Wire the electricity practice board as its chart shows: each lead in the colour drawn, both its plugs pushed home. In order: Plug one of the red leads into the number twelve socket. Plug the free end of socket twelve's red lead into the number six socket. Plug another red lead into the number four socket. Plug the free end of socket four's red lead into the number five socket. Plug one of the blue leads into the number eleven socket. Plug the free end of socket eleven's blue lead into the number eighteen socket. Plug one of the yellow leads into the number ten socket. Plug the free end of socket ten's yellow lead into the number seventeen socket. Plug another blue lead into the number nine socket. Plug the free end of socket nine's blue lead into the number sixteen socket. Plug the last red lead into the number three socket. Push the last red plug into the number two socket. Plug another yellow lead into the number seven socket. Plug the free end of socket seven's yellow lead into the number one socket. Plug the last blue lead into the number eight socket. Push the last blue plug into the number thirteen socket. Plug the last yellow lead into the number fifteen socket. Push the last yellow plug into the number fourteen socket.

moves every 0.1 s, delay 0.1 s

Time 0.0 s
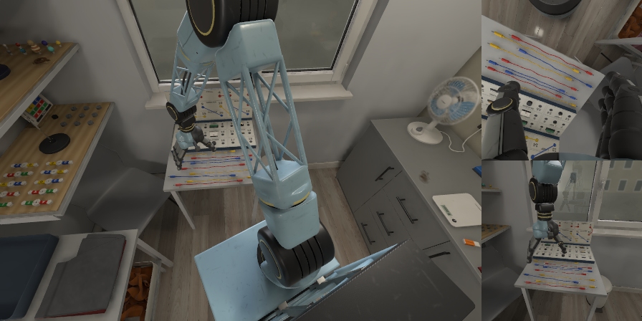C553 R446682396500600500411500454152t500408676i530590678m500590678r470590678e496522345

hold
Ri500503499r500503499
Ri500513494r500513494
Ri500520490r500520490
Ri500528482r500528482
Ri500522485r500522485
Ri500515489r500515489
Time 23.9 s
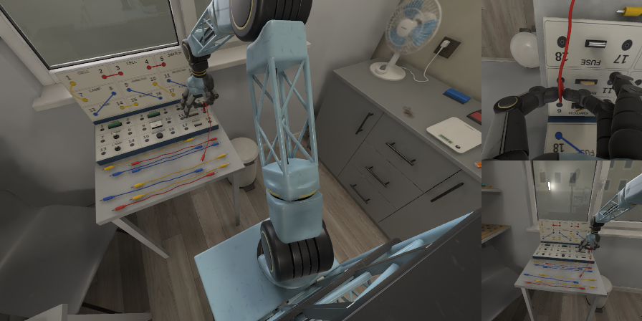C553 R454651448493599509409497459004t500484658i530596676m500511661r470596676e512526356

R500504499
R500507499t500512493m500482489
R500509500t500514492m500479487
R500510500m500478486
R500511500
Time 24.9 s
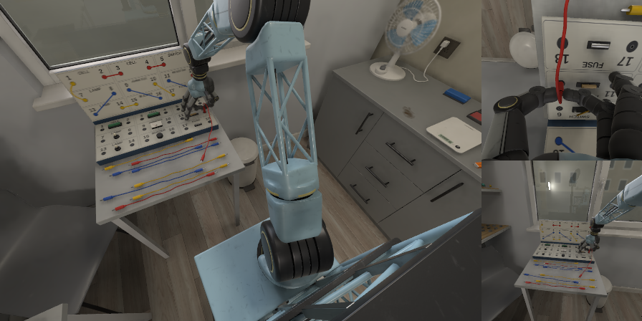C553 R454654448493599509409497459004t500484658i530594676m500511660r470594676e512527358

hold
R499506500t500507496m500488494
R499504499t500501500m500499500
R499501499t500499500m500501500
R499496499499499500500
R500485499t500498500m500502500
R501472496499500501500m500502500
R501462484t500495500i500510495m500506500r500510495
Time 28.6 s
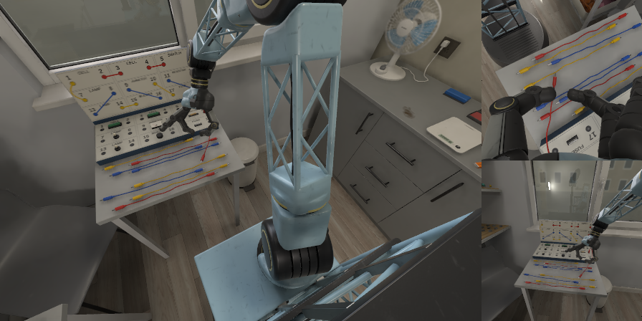C553 R458640385485587454402491515018t500478658i530624657m500520660r470624657e519513338

R503538494
R502524496500501500500
R501511498
hold
R500499500501500500500
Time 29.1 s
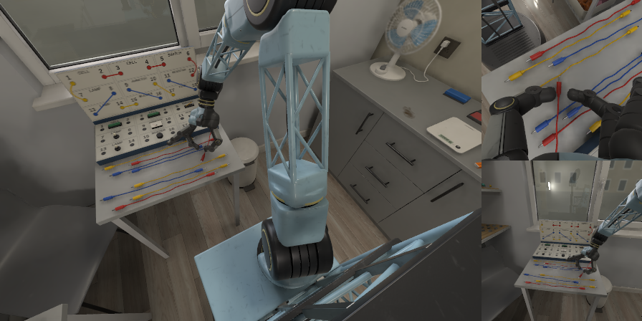C553 R460656382482586451402491519018t500478658i530624657m500520660r470624657e519518346

R500499500
hold
hold
R501507501
R501515501
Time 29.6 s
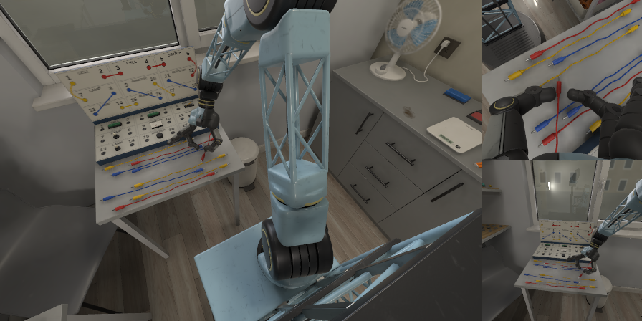C553 R460656382482586452402491519018t500478658i530624657m500520660r470624657e519517346

R501520501
R500521500
R500518500
R500512500
R501506500
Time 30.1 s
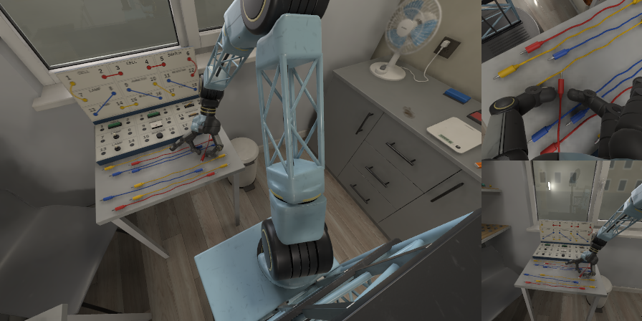C553 R460666383482586452402491519018t500478658i530624657m500520660r470624657e517522352

hold
Rt500499500
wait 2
Rt500502501m500496500
R499500500t500504501m500495500
Rm500495500
Rt500504500m500494500
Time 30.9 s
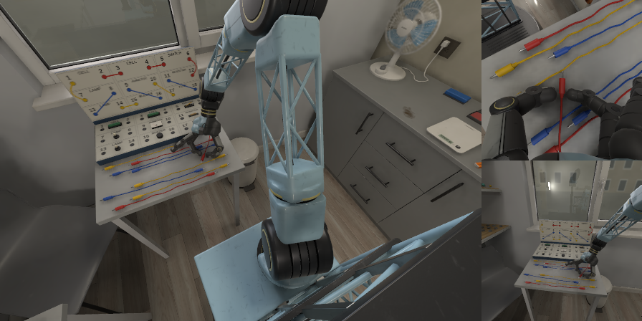C553 R460667383482586452402491519014t500480658i530624657m500517660r470624657e517522353

Rt500504500m500495500
R500500500m500494500
Rt500504500m500494500
Rt500500499i500499501m500496498r500499501
Rt500502498i500496504m500495496r500496504
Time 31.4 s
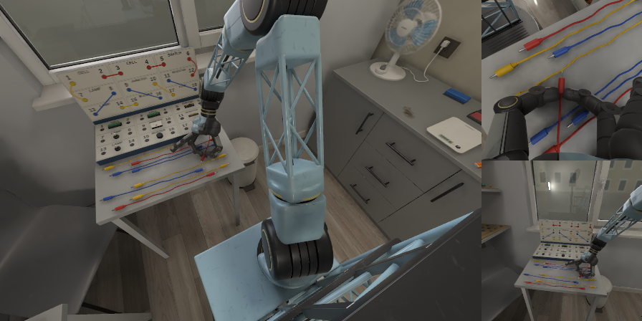C553 R460667383482586452402491519004t500484658i530624657m500512661r470624657e517522353

Ri500493506r500493506
Rt500504498m500493497
Rt500505498i500495504m500493497r500495504
Ri500492506m500492497r500492506
Rt500506497i500492506m500492495
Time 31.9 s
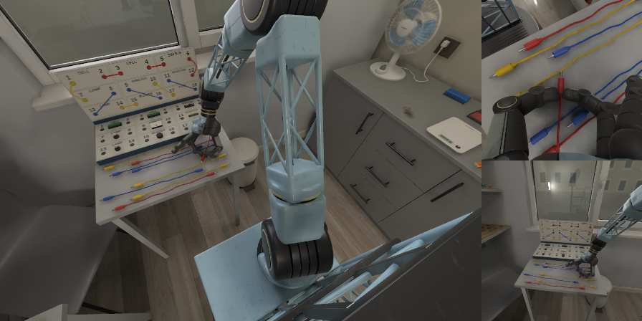C553 R460667383482586452402490519004t500483658i530618663m500511661r470619662e517522353

Ri500492506m500491495r500492506
Ri500494504m500490494r500492506
R500498500t500507496m500489494
R501494500500500499500i500499501r500492505
R502484502502498498500t500508496i500499501m500488493r500494504
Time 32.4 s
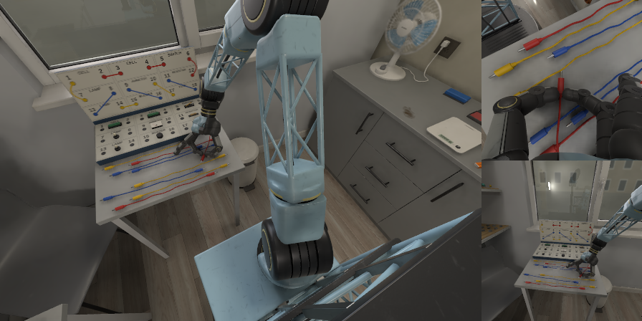C553 R460667383482586453402490519004t500483658i530608670m500511661r470615665e518522352

R504470506506495498500i500498501m500487492r500495503
R507457513513489498500t500506497i500500499m500491495r500492504
R511451519521481498500t500505498i500501499m500492496r500492504
R513453524527475499500t500505497i500497502r500493504
R515458528530472501500t500506497i500493504m500490495r500492504
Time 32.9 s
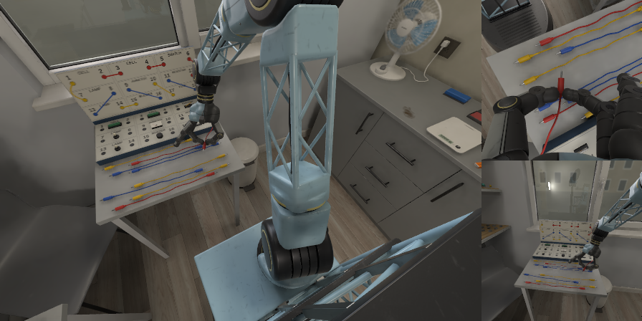C553 R463650389490594468401490501004t500484659i530607670m500511661r470603672e519512336

R512467535529474504500t500507496i500494503m500489494
R504476542525479506500m500488493
R494488550520485506500t500509495i500497501m500486492
R486497556516491505500t500509494i500496502m500485491
R481502560513495506500i500495502
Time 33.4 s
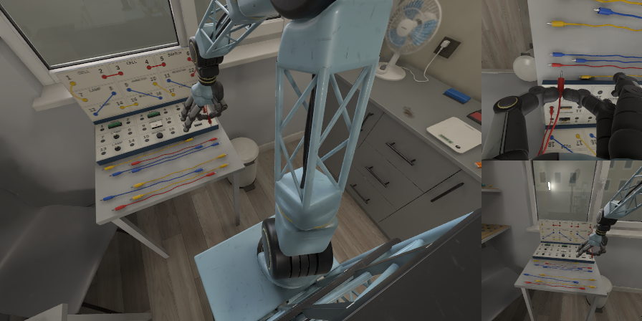C553 R466634410487599510410493456004t500484659i530601674m500511661r470595676e524504318

R479502562512496506500i500495502
R479501563512497506500
R478502563513497507500
R479503561513497507500
R480505557512497507500
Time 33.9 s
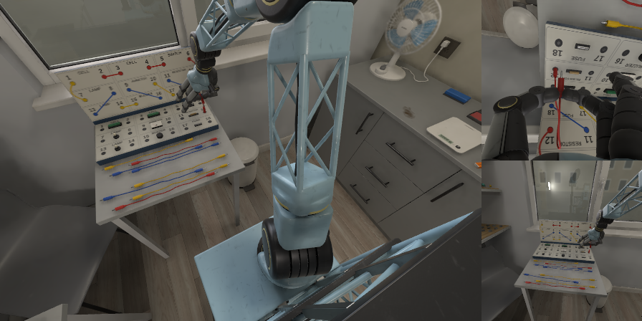C553 R455634443476593529415494448004t500484659i530595676m500511661r470595676e522512337

R482510547510497507500
R487516534508498505500
R490521523506499504500
R491524516505500503500
R495523511504500503500
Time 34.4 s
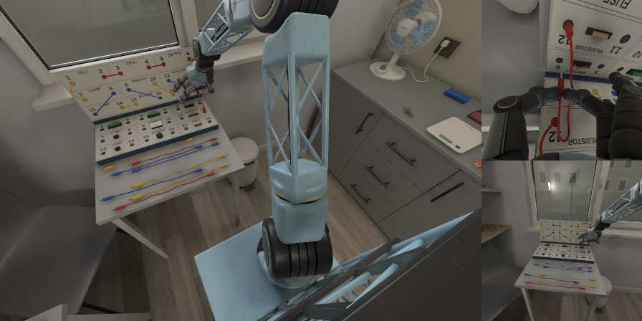C553 R446640465466585541418494444004t500484659i530595676m500511661r470595676e521522353

R497517506503500502500
R499510504
Rt500509495m500487492r500499500
Rt500506497m500491495r500498501
Rt500505497m500492496
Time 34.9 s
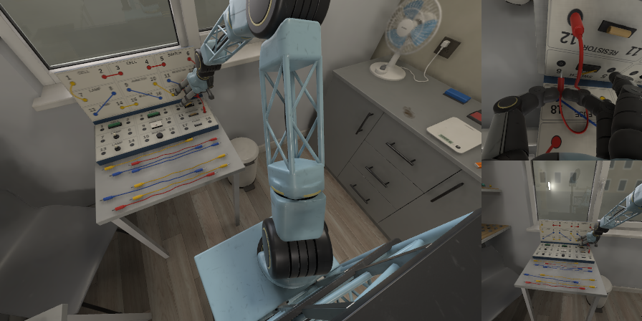C553 R444648469464582544418495444004t500484659i530595676m500511661r470595676e520526358

hold
Rr500501500
hold
hold
R500505500501500500500
R500509500502500500500
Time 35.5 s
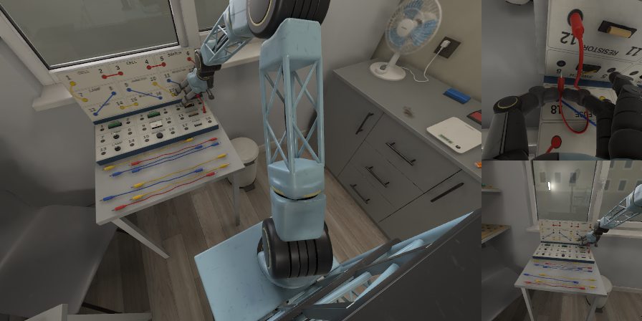C553 R444648469464582544418495444004t500484659i530595676m500511661r470595677e520526358

R499510500502500500500
R500507500
R501504500
hold
hold
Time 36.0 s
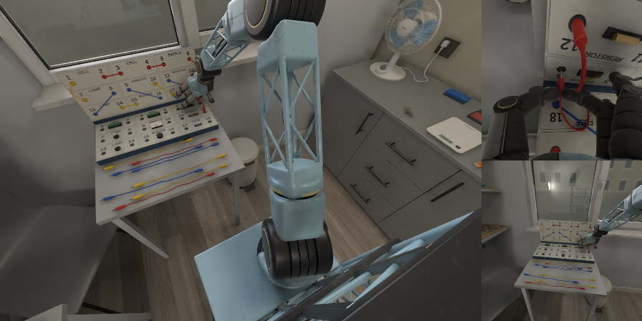C553 R444652469464581546418496444004t500484659i530595676m500511661r470595677e519527359

hold
Rt500506497m500491495
R500501500
R500502500
R500502500
R500502500
R501502499
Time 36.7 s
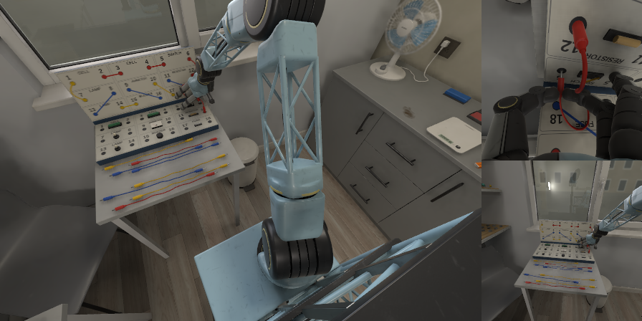C553 R444652469464581546418496444004t500484659i530595676m500511661r470595677e519527359

R501502499
R501502498
Rt500507496m500489494
R501501498t500506496m500490494
R502501498t500507496m500489494
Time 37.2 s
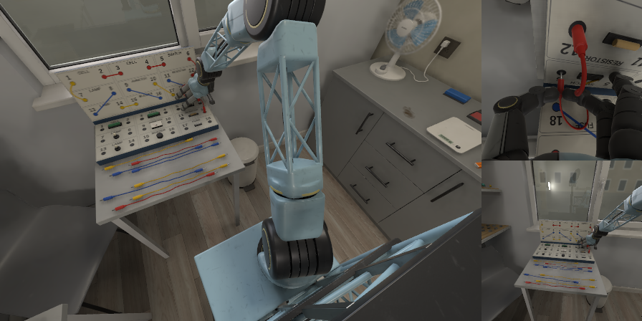C553 R444653468464581546418496444004t500484659i530595676m500511661r470595677e519527359

Rt500506496m500490494r500499500
R502502498t500507496m500489494
R502502497t500508495m500487492
R502501497t500509495m500486492
R502502497t500510494m500484491
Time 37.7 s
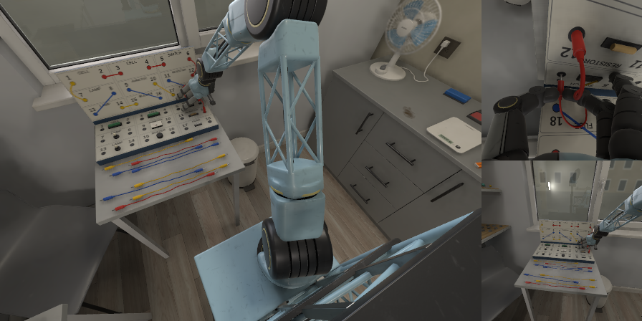C553 R445653467464581546418496444004t500484659i530595676m500511661r470594677e519526359

R502502496t500511493m500483489
R502502496
R502502496
R502502496
R502502497
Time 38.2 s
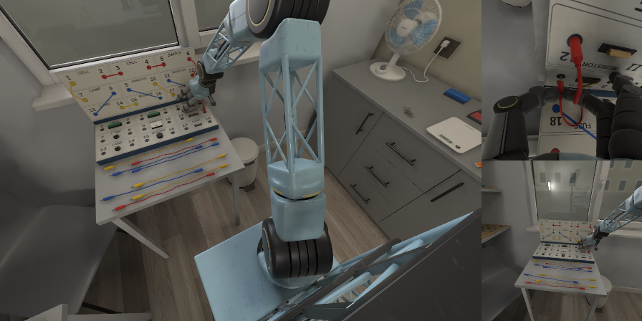C553 R446653465464581547418496444004t500484659i530595676m500511661r470594677e520525357

hold
hold
hold
R500502500497501498500
R500502501493501496500t500510494m500484490
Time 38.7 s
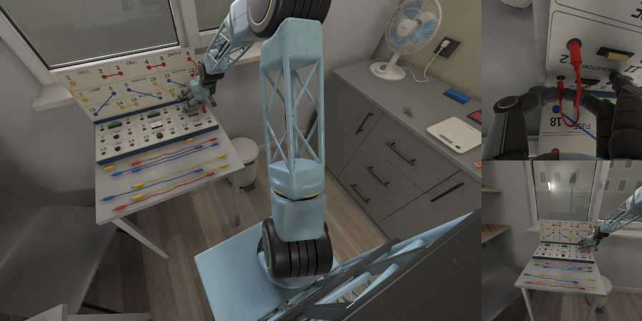C553 R447653465464581546418496444004t500484659i530595676m500511661r470594677e520525357

R500501501488502493500t500509495m500486492
R500501501485503491500t500510494m500485491
R499500502484503490500m500484491
R499500502484503490500
R499501501487503492500
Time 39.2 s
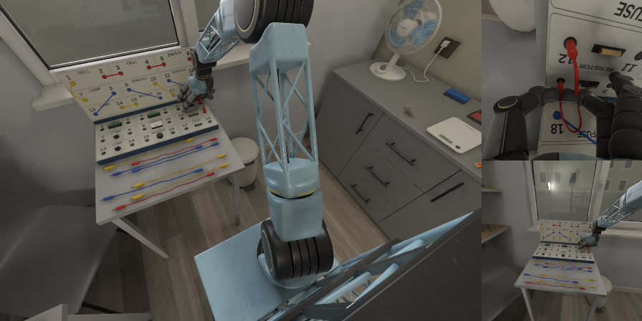C553 R447654465477593529415495448004t500484659i530595676m500511661r470594677e513529361

R499501501491502494500
R500501500495501497500
hold
hold
hold
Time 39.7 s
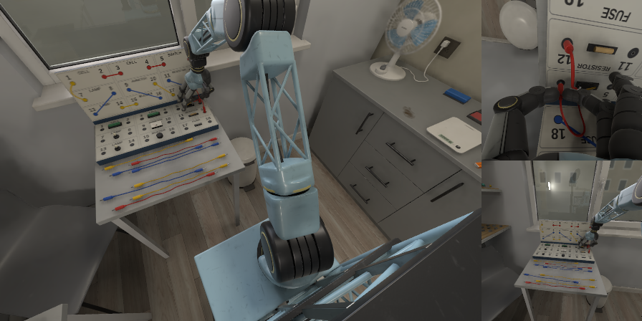C553 R447654465485598516413495451004t500484659i530595676m500511661r470594677e508534365

hold
R500504500t500513492i500501500m500479486r500501499
R500507500t500514491m500478485
R500510500i500499500
R500513500i500499500
R500515499
R500515499
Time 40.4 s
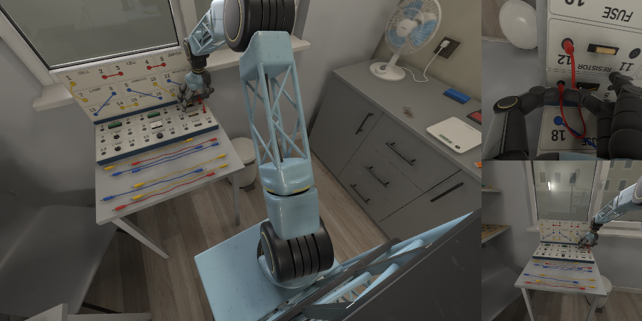C553 R447655465485598516413495451004t500484658i530594676m500512661r470595676e508535365

hold
hold
R499509501
hold
hold
R499506501t500513493m500477486
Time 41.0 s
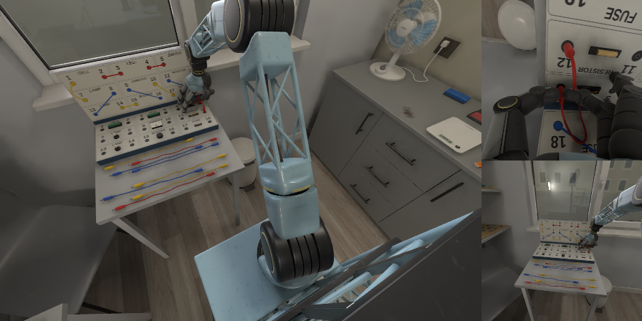C553 R447656465485598516413494451004t500484657i530595676m500512661r470595676e508535366

R500504500t500509495i500508497m500484490r500508497
R500501500t500501498i500513493m500497496r500516491
R499498501500500499500t500495500i500525484m500506499r500522487
R499495502t500494501i500522485m500508500r500520487
R499492502501500499500t500494501i500518487m500509501r500514490
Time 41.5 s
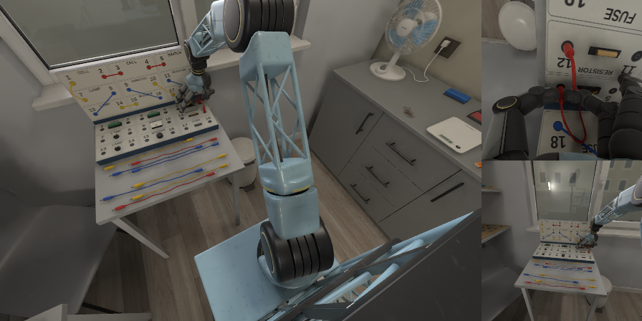C553 R447656465486598515413495451008t500483657i530612666m500514659r470612666e508535365

R499492501m500505500r500509493
R499494501500500499500t500499500m500501500
R500497501500500499500r500505496
Rr500502498
Rr500501499
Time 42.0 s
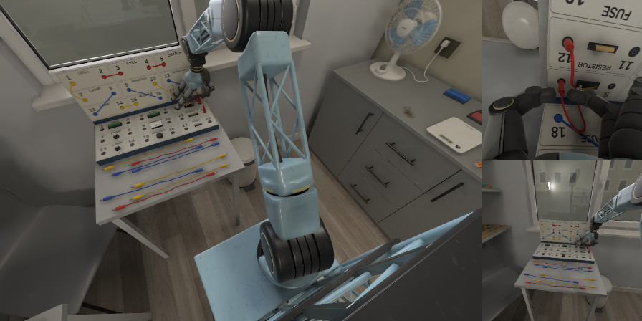C553 R447653465487598516413497451018t500478658i530625657m500520660r470624658e507534365

Rr500502498
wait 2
Rt500503500m500496500r500502498
R499501499t500505500m500495500
Rm500495500
Rt500504500m500495500
Rt500504500m500495500
Rm500495500
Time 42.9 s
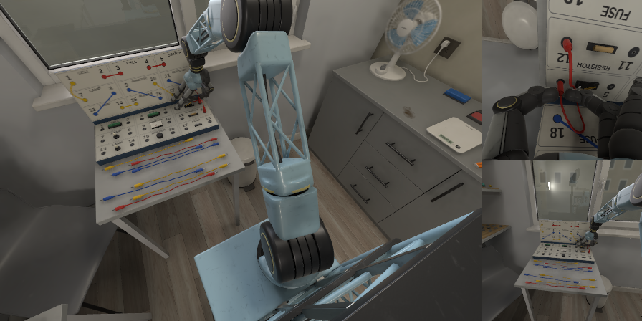C553 R446653465487598516413497451008t500483658i530625657m500514660r470622659e507534364

Rt500499500m500495500
Rt500501499i500499501m500496498
R500502500t500506496i500496503m500489493r500499500
R500504500t500512492i500492506m500483488r500496504
R501506500t500513492i500492507m500481487r500492506
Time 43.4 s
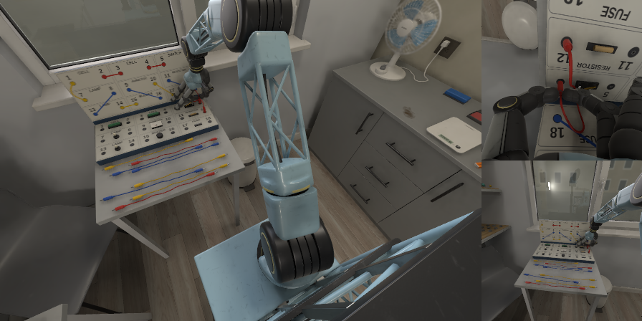C553 R446653465487598516413497451004t500483658i530624658m500511660r470621660e507534365

R501509500t500514492i500492506m500480487r500493505
R501510500i500492506r500492506
R500509500i500492506m500479487r500492505
R500509500i500492505r500492505
Ri500492505r500496503
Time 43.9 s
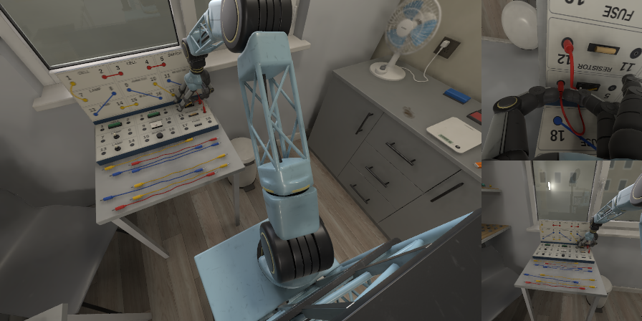C553 R446654466487598517413497451004t500484658i530612667m500511660r470610669e507535365

Rr500494503
Ri500493504r500496502
Ri500494503r500501499
hold
Ri500496502
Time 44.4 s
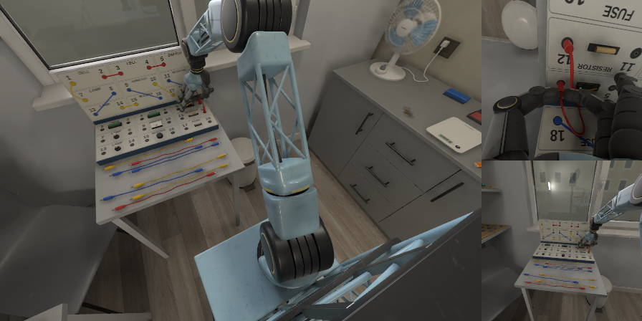C553 R446654466487598517413497451004t500484658i530601674m500511660r470598676e507535365

Ri500496502
Ri500497501m500479487
R501507500t500509495i500505497m500486491
R501505500t500500499i500517490m500499497r500513491
R501501500t500494500i500522486m500508500r500521485
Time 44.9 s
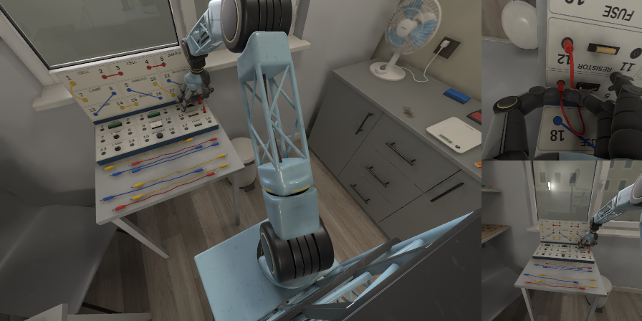C553 R446654465487598517413497451004t500484658i530597675m500512660r470603673e507535365

R501495500t500492501i500519487m500510501
R500482500t500492501i500514489m500511502r500513490
R500469498500500501500t500496501i500509493m500505501r500508493
R500455492499500501500t500499500m500501500r500504496
R501446484498500501500
